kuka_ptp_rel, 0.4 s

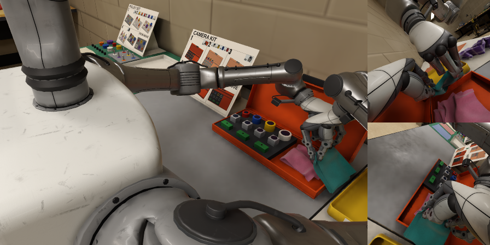R joints 69 37 -56 94 88 -81 -27, 649 -55 101, 2 -26 -97, -6 96 -26, 0, tips 17 39 135, 27 53 135, 6 53 135, -11 47 60. L joints 65 28 -48 68 115 -54 -58, 735 -46 100, 3 -48 -88, -4 88 -48, 0, tips 17 -39 135, 27 -53 136, 6 -54 135, -11 -47 60. Torso joints 622. Base. Camera 29 -309 585, 45 69 -56, 84 -55 0

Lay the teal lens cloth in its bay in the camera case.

R: PTP_REL {A1 0.09, A2 -3.27, A3 -1.29, A4 -1.79, A5 -1.96, A6 1.12, A7 1.08}
L: PTP_REL {A1 -0.04, A2 1.95, A3 -1.90, A4 1.19, A5 -2.16, A6 -1.26, A7 1.56}
